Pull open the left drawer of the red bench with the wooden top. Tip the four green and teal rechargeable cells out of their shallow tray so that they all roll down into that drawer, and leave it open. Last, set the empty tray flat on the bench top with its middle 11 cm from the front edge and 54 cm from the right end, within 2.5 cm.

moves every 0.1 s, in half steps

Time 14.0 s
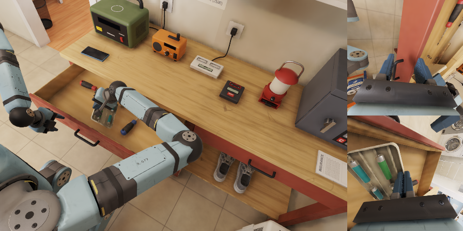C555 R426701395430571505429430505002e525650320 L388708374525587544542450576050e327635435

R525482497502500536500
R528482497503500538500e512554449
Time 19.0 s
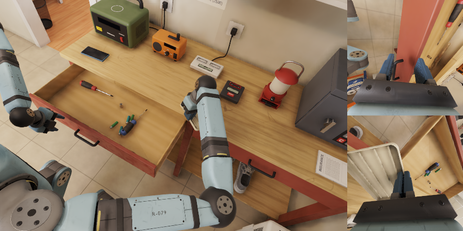C555 R531679372479597491413477457002e542644276 L388708374525587544542450576050e327635435

R605516484508472491500
R604518483508472491500
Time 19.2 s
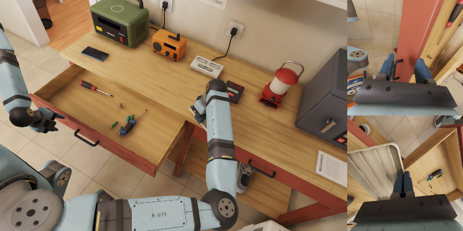C555 R546681370484598492418483445002e543643274 L388708374525587544542450576050e327635435

R607518483507472492500
R605516484507474492500
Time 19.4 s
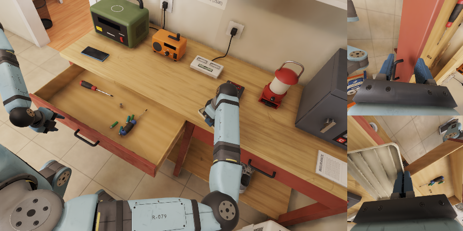C555 R558683367487599493424486436002e543643273 L388708374525587544542450576050e327635435

R604516486507474490500
R605518484507472490500e502490506
